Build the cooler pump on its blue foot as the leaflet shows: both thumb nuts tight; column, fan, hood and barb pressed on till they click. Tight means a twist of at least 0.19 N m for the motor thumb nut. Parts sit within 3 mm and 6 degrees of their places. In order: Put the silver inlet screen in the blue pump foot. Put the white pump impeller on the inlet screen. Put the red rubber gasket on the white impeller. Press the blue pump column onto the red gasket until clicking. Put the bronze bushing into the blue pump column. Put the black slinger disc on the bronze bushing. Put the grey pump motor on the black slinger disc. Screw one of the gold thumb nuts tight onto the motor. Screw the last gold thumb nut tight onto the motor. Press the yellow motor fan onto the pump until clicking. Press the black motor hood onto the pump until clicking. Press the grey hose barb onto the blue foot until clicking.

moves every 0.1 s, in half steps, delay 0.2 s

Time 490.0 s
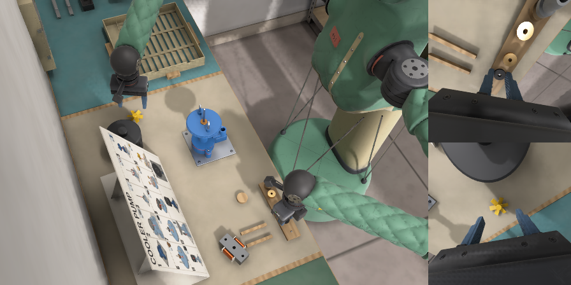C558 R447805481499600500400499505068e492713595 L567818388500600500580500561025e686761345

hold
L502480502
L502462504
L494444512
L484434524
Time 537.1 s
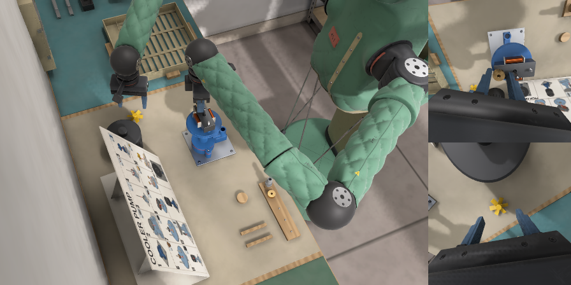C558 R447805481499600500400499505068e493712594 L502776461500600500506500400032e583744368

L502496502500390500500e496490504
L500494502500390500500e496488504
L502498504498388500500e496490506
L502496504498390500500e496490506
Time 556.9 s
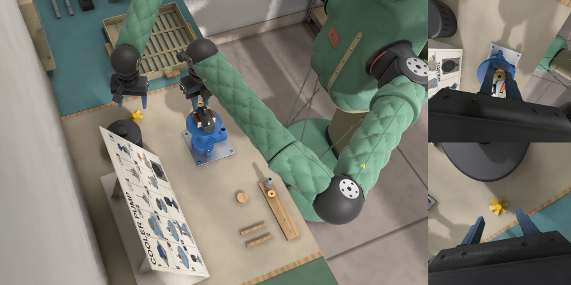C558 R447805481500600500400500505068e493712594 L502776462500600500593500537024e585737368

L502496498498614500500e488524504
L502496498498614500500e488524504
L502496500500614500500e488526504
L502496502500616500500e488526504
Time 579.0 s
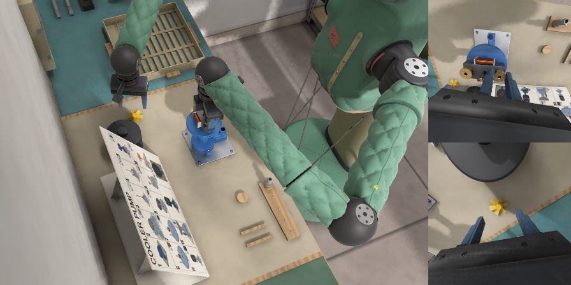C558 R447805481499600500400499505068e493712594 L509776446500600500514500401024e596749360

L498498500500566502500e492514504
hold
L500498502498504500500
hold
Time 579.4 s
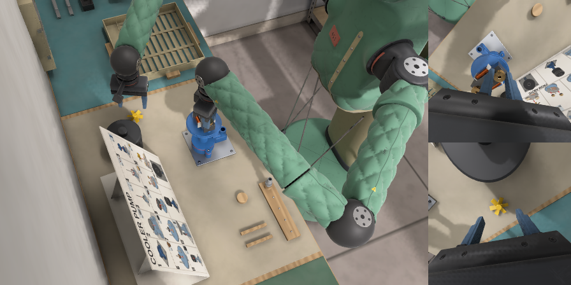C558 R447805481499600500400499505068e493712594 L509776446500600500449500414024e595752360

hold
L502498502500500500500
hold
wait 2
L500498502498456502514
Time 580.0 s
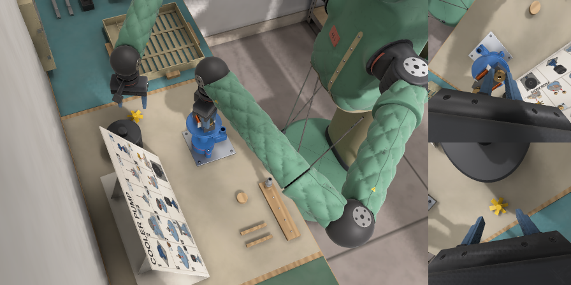C558 R447805481500600500400499505068e493712594 L509776446500600500446500416024e595752360

L500498500498414502509
L500498500500394500500e496496502
L500496502500390500500e498488502
L500494504498390502500e496486504
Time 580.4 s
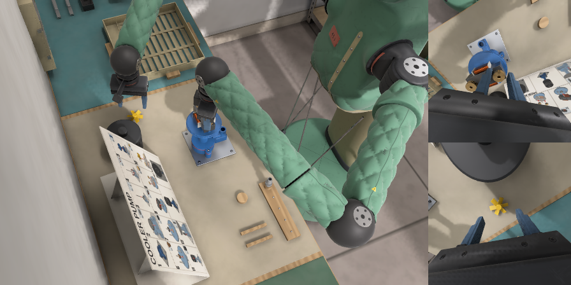C558 R447805481499600500400499505068e493712594 L508776445500600500484500401033e595751360

L502496506498386500500e494494504
L502494506500388500500e494494504
L502496504500390502500e496494502
L502496502500390502500e498494502
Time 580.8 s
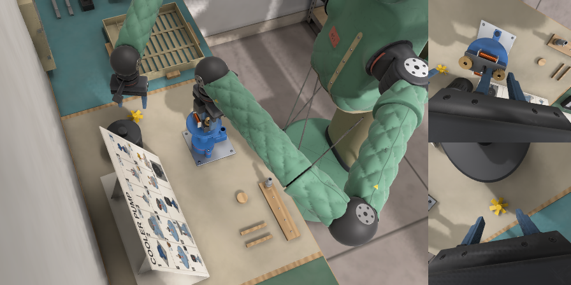C558 R447805481499600500400499505068e493712594 L508776446500600499561499421033e596748360

L502496502500388500500e496494502
L502500502500388500500e496492504
L500496502500388500500
L502498502500388500500
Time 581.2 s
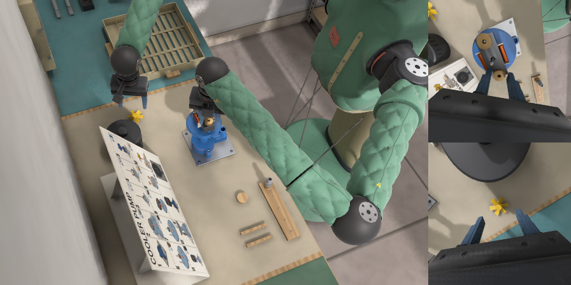C558 R447805481500600500400499505068e493712594 L508776445500600500599500490033e597745360

L502494504500390500500e494492504
L502496504500388500500e496488504
L502496504500390500500e496490504
L500498502500390502500e496494504
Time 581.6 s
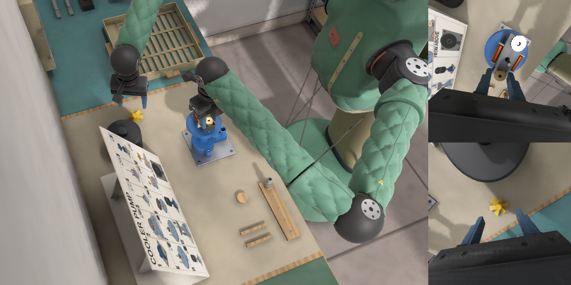C558 R447805481500600500400499505068e493712594 L508776446500600500575500567033e597742360

L500496502500386502500e496490504
L502498502500388500500e494492504
L502496502500388500500e494490504
L502496502500388500500e496490504
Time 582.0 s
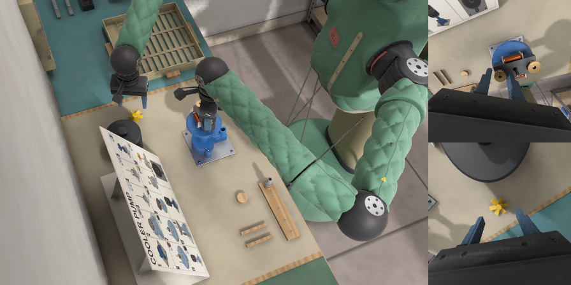C558 R447805481499600500400499505068e493712594 L508776445500600500503500600033e599739360

L502498502500388500500e496492504
L502498504500388500500e494492504
L500496504500390502500e494490504
L502496504500390502500e496490506
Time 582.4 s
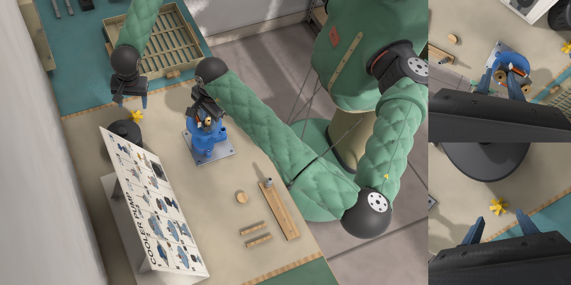C558 R447805481500600500400499505068e493712594 L508776445500600500428500570033e599735360

L502496502500390500500e496490506
L502496502500390500500e494488506
L500494502500390502500e494486506
L502498502500424500500
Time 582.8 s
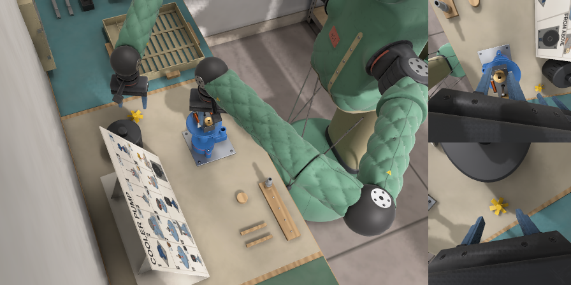C558 R447805481500600500400500505068e493712594 L508776445500600500400500506033e600732360

L502496502500470500500
hold
L502496504500500500483
hold
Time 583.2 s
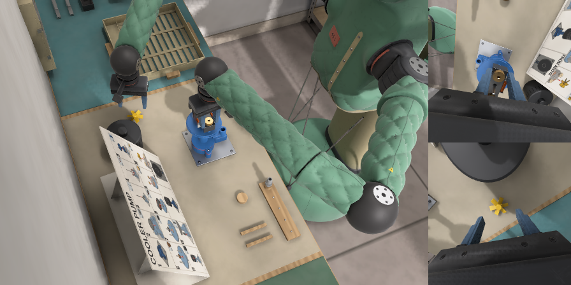C558 R447805481499600500400499505068e493712594 L508776445500600500412500453033e601729360

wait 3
L500498502500500502492
hold
hold
L500498502498546500500
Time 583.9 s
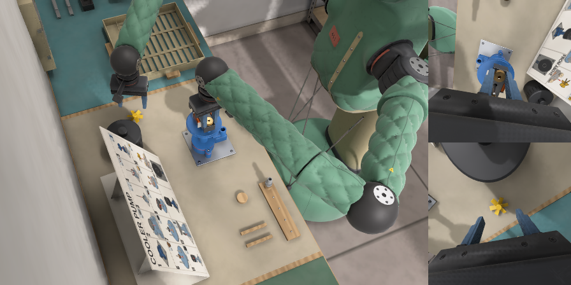C558 R447805481499600500400499505068e493712594 L508776446500600500412500453023e601729360

L500498502498592500500
L500498502500610500500e486522502
L500498502500614500500e488520502
L500498502500610500500e486522502
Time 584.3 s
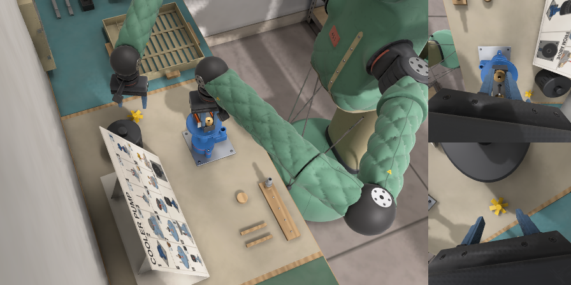C558 R447805481500600500400500505068e493712594 L508776445500600500400500494023e600731360

L502498502500610500500e486526502
L502498502500614500500e486524502
L502498502500610500500e488524502
L502498502500612500500e486524504
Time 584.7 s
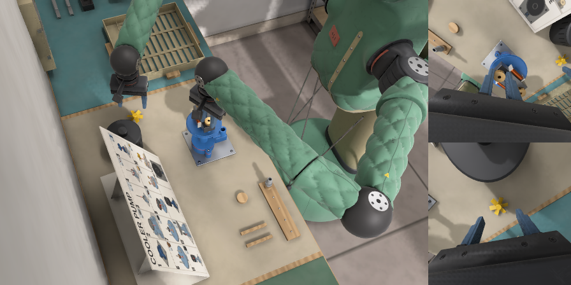C558 R447805481499600500400499505068e493712594 L508776446500600500428500569023e600734360

L502498502498612500500e486524504
L504498502498610500500e486522504
L504498500498612500500e486522504
L504498500498614500500e486522504
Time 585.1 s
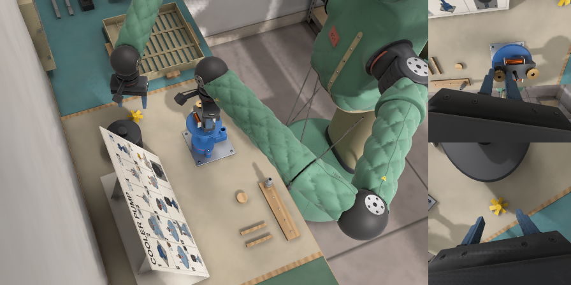C558 R447805481499600500400499505068e493712594 L508776446500600500501500600023e599738360

L504498500498612498500e486522504
L504498500498612498500e486520504
L502498498498614500500e488520504
L502498498498610500500e488520504
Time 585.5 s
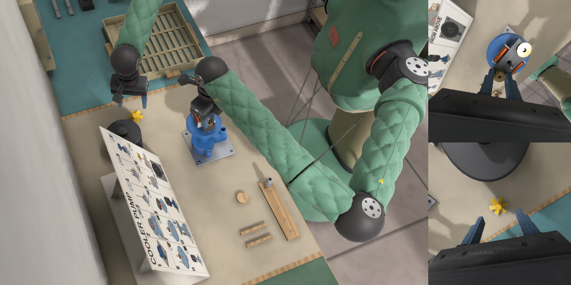C558 R447805481499600500400499505068e493712594 L508776446500600500574500567023e598741360

L502498498498610500500e488522504
L502498496498612500500e488520504
L500498496498612500500e488520504
L500498496498612500500e488520504
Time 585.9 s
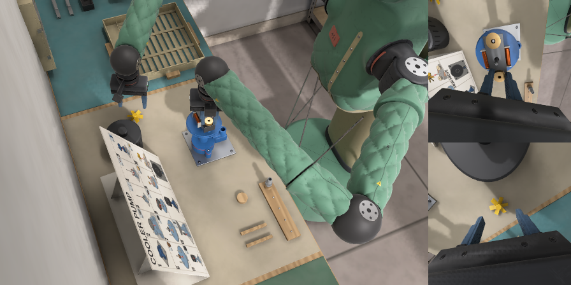C558 R447805481499600500400499505068e493712594 L508776446500600500600500491023e597744360

L500498498498612500500e490518504
L500498498498612500500e490518504
L500498498498610500500e490518504
L498498498500610500500e490516504
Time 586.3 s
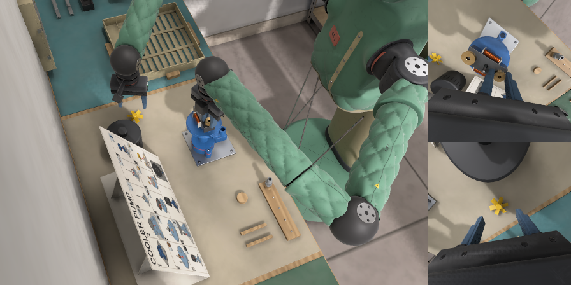C558 R447805481499600500400499505068e493712594 L508776446500600500561500421023e596747360

L498500500500610500500
L498500500498614502500
L498498500500606502500e490520504
L498498500500564500500e492510504
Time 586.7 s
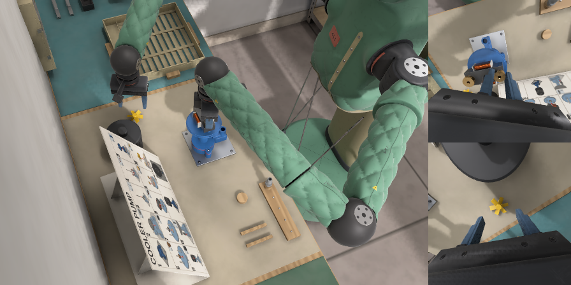C558 R447805481499600500400499505068e493712594 L509776446501600500495500400023e595750360

L498498500498526500500
hold
hold
L502498502500500500500
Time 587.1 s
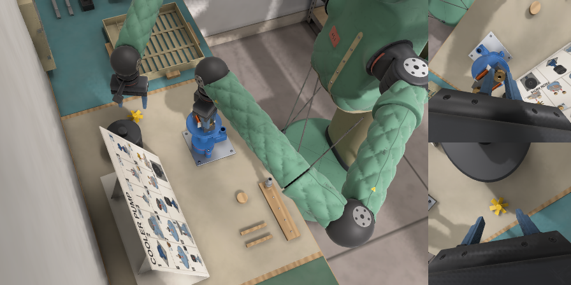C558 R447805481499600500400499505068e493712594 L509776446501600500446500416023e595752360

hold
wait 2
L502496502500500500500
hold
hold
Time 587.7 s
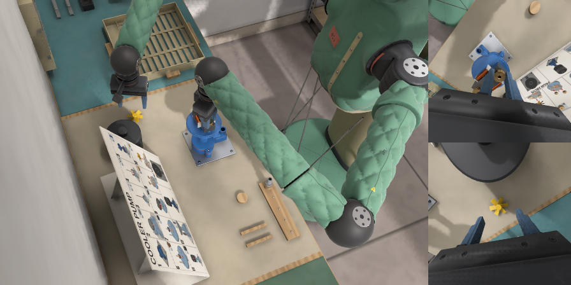C558 R447805481499600500400499505068e493712594 L509776446501600500446500416023e595752360

hold
L502496502500492500514
L500498502498456502510
L500498500498420502500
L500496502500400502500e496496502
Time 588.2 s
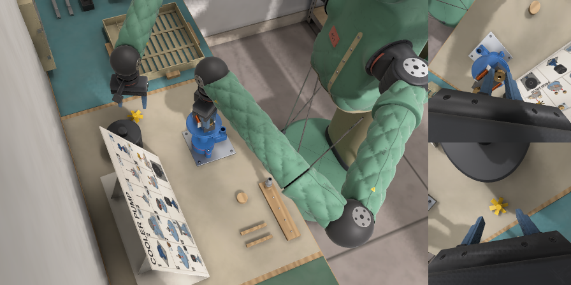C558 R447805481499600500400499505068e493712594 L509776446501600500447500415023e595752360

L500496504500394500500e498488502
L502496504500388500500
L502496504500390500500
L500494502500390502500e496492502
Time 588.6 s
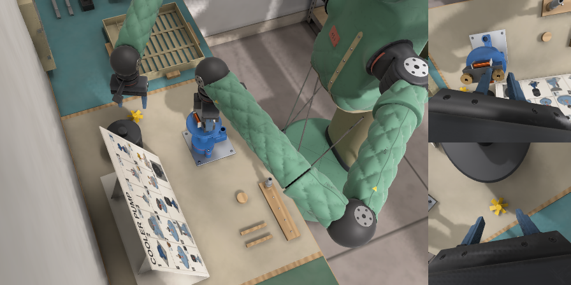C558 R447805481499600500400499505068e493712594 L508776445500600500511500401033e596749360

L500498502500388500500e496490502
L502496502500388500500e496490504
L504498504500388500500e496494504
L502496504500388500500e496494504
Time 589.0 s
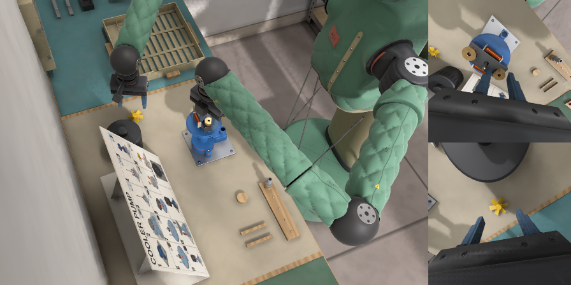C558 R447804481499600500400499505068e493711594 L508776445500600500580500441033e596746360

L502496504500390500500e494492504
L502498502500388500500e494494504
L502494502500390500500e496490504
L502496502500390500500e496492504
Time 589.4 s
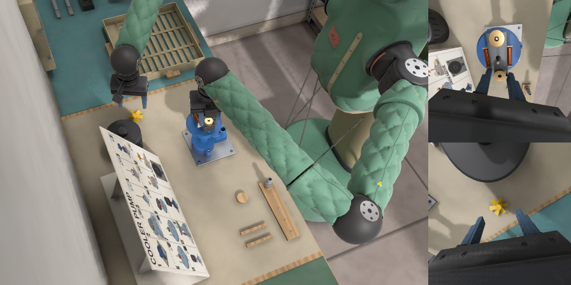C558 R447805481500600500400500505068e493712594 L508776446500600500598500519033e597744360

L500496504498388500500e494492504
L500496504498388500500e494490504
L502498504500390502500e496492504
L502496502500388502500e498492502
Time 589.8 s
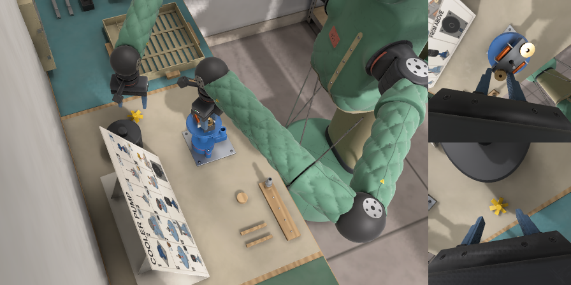C558 R447805481499600500400499505068e493712594 L508776445500600500553500585033e598740360

L502494500500388500500e496490504
L502496502500388500500e496490504
L502498504500390500500e496492504
L500496504500386502500e496490504
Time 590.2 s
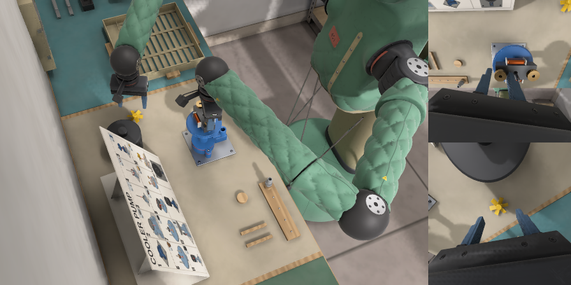C558 R447805481499600500400499505068e493712594 L508776445500600500474500596033e599737360

L500496504500388502500e496490504
L502496504500388500500e496488504
L502498502500390500500e494490504
L500496502500390502500e496490504
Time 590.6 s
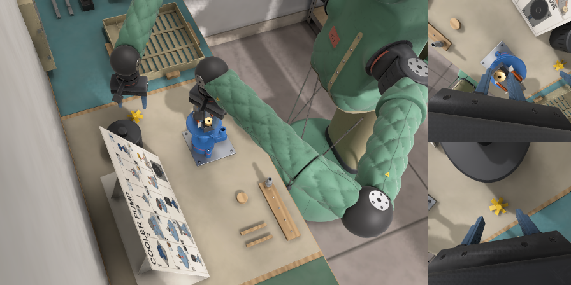C558 R447805481499600500400499505068e493712594 L508776445500600500411500546033e600733360

L502498502500388502500e496488506
L502498502500422500500
L500494504500464500500
hold
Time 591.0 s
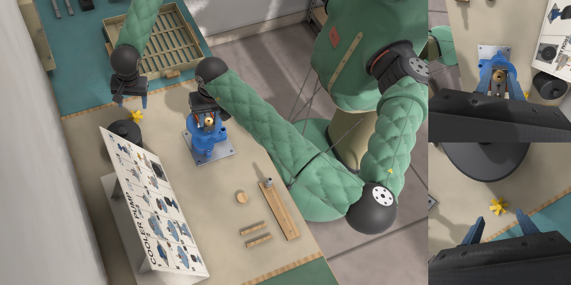C558 R447805481500600500400500505068e493712594 L508776445500600499405499468033e601730361

L502498504500500500482
hold
hold
hold
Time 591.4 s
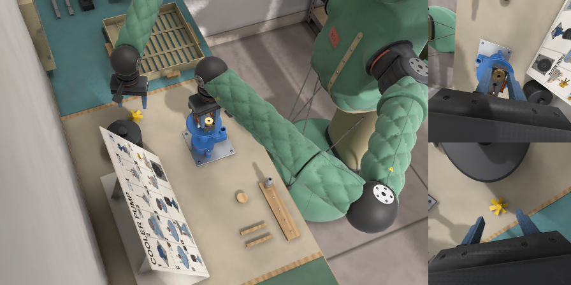C558 R447805481499600500400499505068e493712594 L508776446500600500412500453033e601729361

hold
hold
L500496502500546500500
L500496502500592500500e488522500
L500496502500612500500e488522500
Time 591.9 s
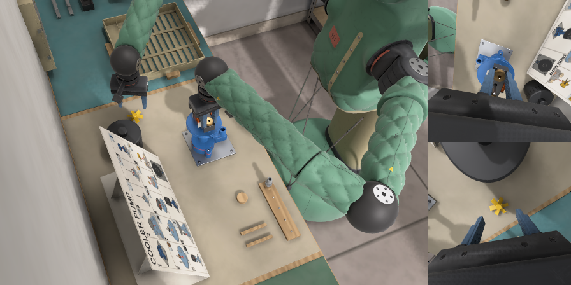C558 R447805481499600500400499505068e493712594 L508776446500600500410500456023e601729361

L500496502500612500500e488524500
L500496502500612500500e486526502
L502496502500612500500e486524502
L502496502500614500500e486524502
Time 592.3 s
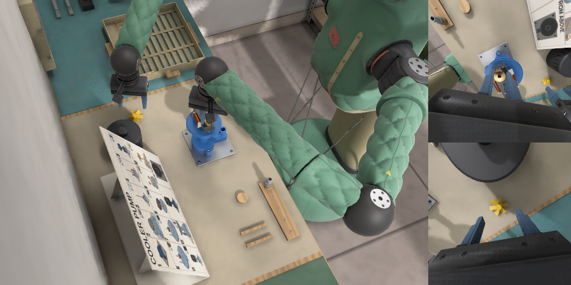C558 R447805481499600500400499505068e493712594 L508776446500600500406500534023e600732360

L502496502500610500500e486524502
L502496502500612500500e488524502
L502498502500614500500e486524504
L502498500500610500500e486524504
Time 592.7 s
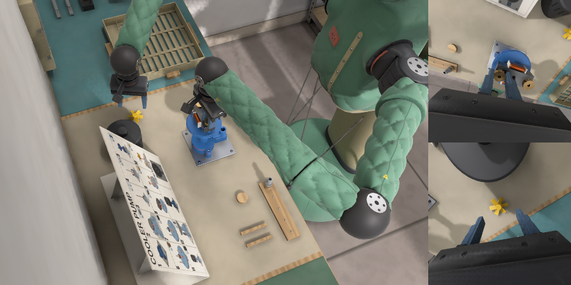C558 R447805481500600500400500505068e493712594 L508776446500600500451500587023e599736360

L502496500500610500500e486522504
L502498500498612500500e486522504
L502498500498612500500e486522504
L502498500498610500500e486522504
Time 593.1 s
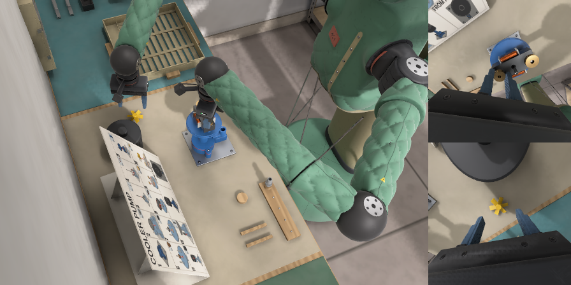C558 R447805481499600500400499505068e493712594 L508776446500600500531500595023e598740360

L502498500498612500500e488522504
L502498500498612500500e488520504
L502498498498614500500e488520504
L502498498498610500500e488520504
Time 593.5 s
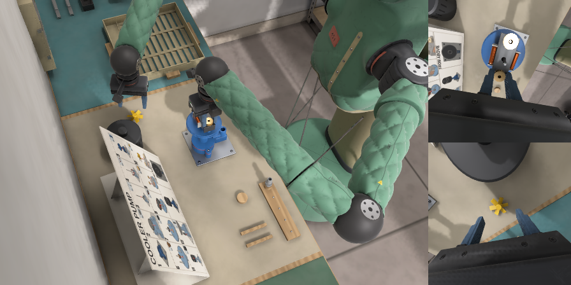C558 R447805481499600500400499505068e493712594 L508776446500600500595500531023e597743360

L502498498498610500500e488522504
L500498498498612500500e488520504
L500498498498612500500e490518504
L500498498498610500500e490518504
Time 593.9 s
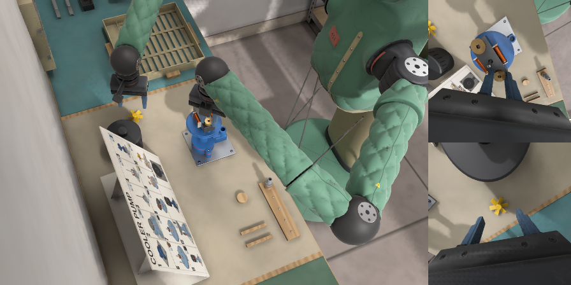C558 R447805481499600500400499505068e493712594 L508776446500600500588500452023e597746360

L500498498498612500500e490520504
L500498500498610500500e488518504
L500498500498612500500e486518506
L500498500498612500500e490516504
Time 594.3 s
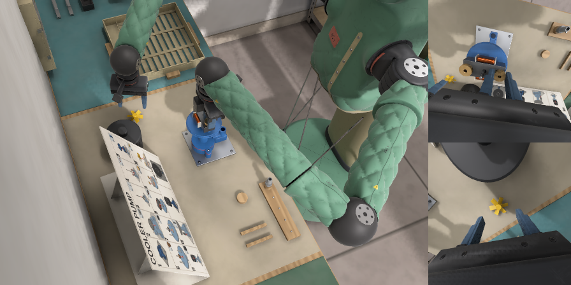C558 R447805481499600500400499505068e493712594 L508776446500600500535500406023e596749360

L500498500500606500500e490520504
L500498500500566500500e492514504
L500498500498526500500
hold
